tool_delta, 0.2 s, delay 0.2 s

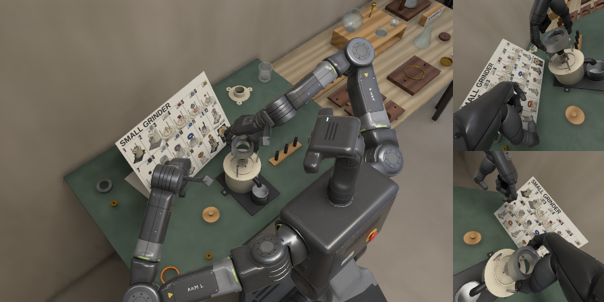R 43 1061 764, 1 100 0, -95 0 31, 69, tips 14 3 125, 24 87 125, 6 88 125, -10 42 56, -22 42 51. L -137 1076 632, 0 100 0, -8 0 -100, 30, tips 16 -16 107, 16 -78 108, 6 -44 74, -10 -40 66, -21 -39 60. Base. Camera 2078, -1 82 57, 100 1 0

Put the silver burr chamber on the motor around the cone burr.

R503502514499500498485t502519499i499490500m500491499r500501500l501499500 L501499500500500500501t500500500i500500500m500500500r500500500l500500500 B500500500
